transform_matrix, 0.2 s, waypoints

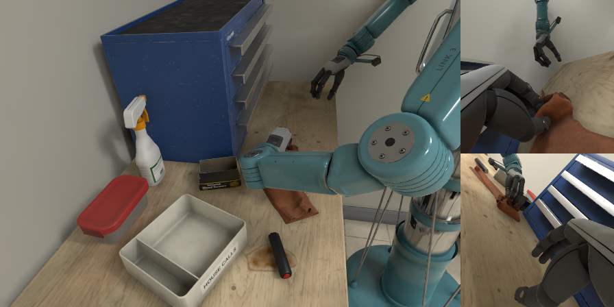R 405 -94 62, 15 36 -92, 36 85 39, 51, tips 15 14 124, 21 79 125, 4 79 125. L 401 228 33, 25 -56 -79, -11 79 -60, 4, tips 16 -39 123, 21 -58 124, 4 -58 124. Base. Camera 95 837 512, 51 -64 -57, -82 -57 -9
right matrix: -0.919 0.363 0.155 0.405 0.394 0.847 0.357 -0.094 -0.002 0.389 -0.921 0.062; gripper: 0.051; thumb: 0.015 0.014 0.124; index: 0.021 0.079 0.125; middle: 0.004 0.079 0.125
left matrix: -0.962 -0.112 0.247 0.401 -0.236 0.794 -0.560 0.228 -0.134 -0.598 -0.790 0.033; gripper: 0.004; thumb: 0.016 -0.039 0.123; index: 0.021 -0.058 0.124; middle: 0.004 -0.058 0.124
base: 0.000 0.000 0.000

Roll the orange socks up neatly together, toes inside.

right thumb: 0.015 0.013 0.124; index: 0.021 0.079 0.126; middle: 0.004 0.080 0.126
left matrix: -0.962 -0.126 0.241 0.401 -0.221 0.880 -0.420 0.231 -0.159 -0.457 -0.875 0.034; gripper: 0.022; thumb: 0.015 -0.029 0.124; index: 0.021 -0.065 0.125; middle: 0.004 -0.065 0.125
base: 0.000 0.000 -0.001
